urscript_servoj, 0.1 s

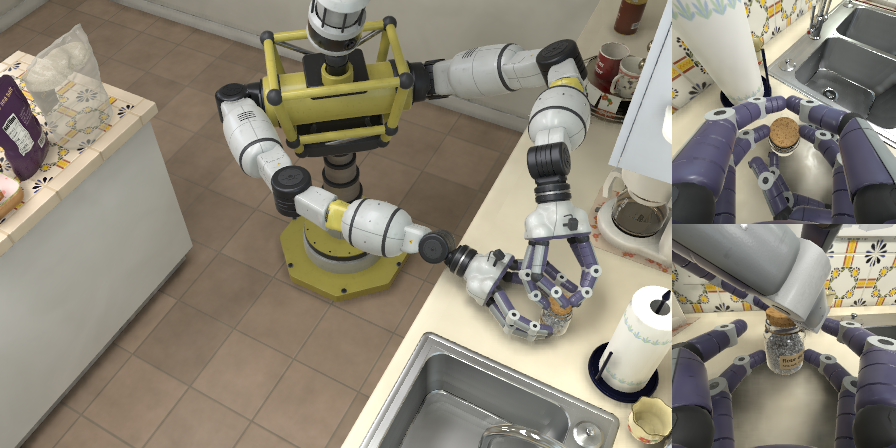R joints 99 -14 -89 41 55 -13 128, 1049 414 50, 68 73 -11, 73 -68 0, 121, tips 29 -73 235, 29 73 234, -29 46 232, -29 -43 232. L joints -45 144 58 72 -85 50 -54, 1068 420 133, 78 -3 -62, -4 -100 0, 0, tips 29 13 229, 29 -8 227, -29 -37 235, -29 39 235. Torso joints 308. Camera 1895 -179 1512, -64 5 -76, 13 99 -5
servoj([1.7357, -0.2464, -1.5524, 0.7120, 0.9647, -0.2236, 2.2360]) # right
rq_move(103) # right
set_thumb([0.029, -0.073, 0.235]) # right
set_index([0.029, 0.073, 0.234]) # right
set_middle([-0.029, 0.046, 0.232]) # right
set_ring([-0.029, -0.043, 0.232]) # right
servoj([-0.7832, 2.5189, 1.0168, 1.2610, -1.4904, 0.8750, -0.9461]) # left
rq_move(255) # left
set_thumb([0.029, 0.013, 0.229]) # left
set_index([0.029, -0.008, 0.227]) # left
set_middle([-0.029, -0.037, 0.235]) # left
set_ring([-0.029, 0.039, 0.235]) # left
set_torso([0.308])

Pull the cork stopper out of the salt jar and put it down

servoj([1.7325, -0.2475, -1.5479, 0.7111, 0.9539, -0.2266, 2.2421]) # right
set_thumb([0.029, -0.073, 0.234]) # right
set_middle([-0.029, 0.034, 0.230]) # right
set_ring([-0.029, -0.033, 0.229]) # right
servoj([-0.7757, 2.5426, 1.0138, 1.2529, -1.5292, 0.9112, -0.8663]) # left
rq_move(232) # left
set_thumb([0.029, 0.024, 0.233]) # left
set_index([0.029, -0.024, 0.233]) # left
set_middle([-0.029, -0.026, 0.233]) # left
set_ring([-0.029, 0.030, 0.233]) # left
set_torso([0.309])
